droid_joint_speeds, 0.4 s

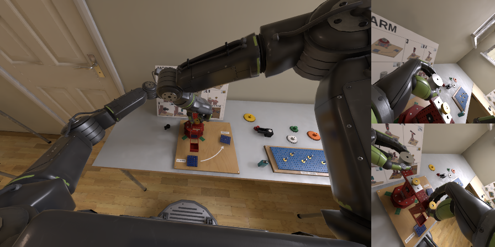R joints 119 -1 -116 96 99 -94 148, 434 -10 1015, -2 2 -100, 50 -87 -3, 18, tips 17 30 125, 24 62 126, 6 64 126, -10 40 66, -21 39 59. L joints 64 28 -67 65 139 -41 3, 594 -6 1020, -33 -91 -24, -94 34 0, 32, tips 15 -22 124, 24 -69 125, 6 -69 125, -10 -43 56, -22 -42 51. Torso joints 431. Base. Head 5 50. Camera 100 8 1395, 63 5 -77, 8 -100 0

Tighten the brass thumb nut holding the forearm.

[0.00, 0.00, 0.00, 0.00, 0.00, 0.00, 0.00, 0.63, -0.001, -0.027, -0.002, 0.000, 0.027, -0.001, 0.000, 0.027, -0.001, 0.000, 0.000, 0.000, 0.000, 0.000, 0.000, 0.00, 0.00, 0.00, 0.00, 0.00, 0.00, 0.00, 0.82, 0.000, 0.000, 0.000, 0.000, 0.000, 0.000, 0.000, 0.000, 0.000, 0.000, 0.000, 0.000, 0.000, 0.000, 0.000, 0.000, -0.001, -0.001, 0.000, 0.00, 0.00]
